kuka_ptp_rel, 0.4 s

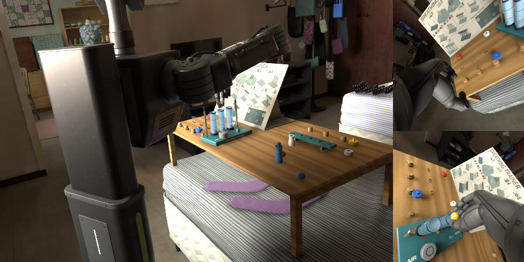R joints 104 24 -110 101 63 -57 73, 553 -6 363, 0 0 -100, 96 29 0, 16, tips 13 24 104, 20 53 105, 5 53 105, -8 34 54, -18 33 49. L joints 112 65 -123 108 77 -41 30, 541 277 351, 0 0 -100, -94 34 0, 24, tips 13 -14 90, 13 -64 91, 5 -37 62, -8 -34 56, -18 -33 50. Torso joints 676. Base. Camera -618 -662 698, 79 53 -31, 53 -84 -10

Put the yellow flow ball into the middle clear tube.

R: PTP_REL {A1 0.04, A2 0.40, A3 -0.04, A4 0.27, A5 -0.03, A6 0.06, A7 -0.14}
R: GRIP(12.7)
L: GRIP(23.9)
